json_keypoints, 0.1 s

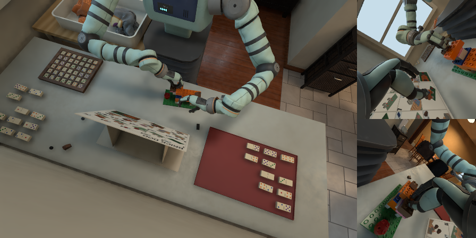R 304 85 870, -2 13 -99, -16 98 13, 7, tips 14 30 104, 17 50 105, 4 49 105. L 425 168 912, 13 -43 -89, 13 90 -42, 42, tips 12 -12 104, 17 -66 105, 3 -66 105. Base. Camera 777 199 1597, -39 -6 -92, -30 95 6
{"right": {"points": [306.6, 68.7, 988.5, 306.4, 71.4, 867.8, 302.1, 97.7, 871.4], "thumb": [13.6, 30.1, 104.3], "index": [17.5, 49.9, 104.9], "middle": [3.6, 49.3, 104.7]}, "left": {"points": [409.2, 220.0, 1019.0, 429.3, 195.8, 899.1, 421.4, 140.3, 924.9], "thumb": [12.1, -12.0, 104.3], "index": [17.3, -66.5, 105.3], "middle": [3.3, -66.2, 104.9]}, "base": [0.0, 0.0, 0.000]}

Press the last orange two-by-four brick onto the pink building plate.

{"right": {"points": [306.8, 68.6, 977.1, 306.9, 69.6, 856.2, 302.0, 99.1, 860.2], "thumb": [11.7, 26.9, 105.3], "index": [17.7, 49.6, 104.7], "middle": [2.8, 49.5, 105.6]}, "left": {"points": [410.0, 220.4, 1018.8, 430.0, 196.4, 898.8, 422.1, 140.4, 924.8], "thumb": [12.2, -11.7, 104.4], "index": [17.2, -66.6, 105.3], "middle": [3.3, -66.3, 104.8]}}
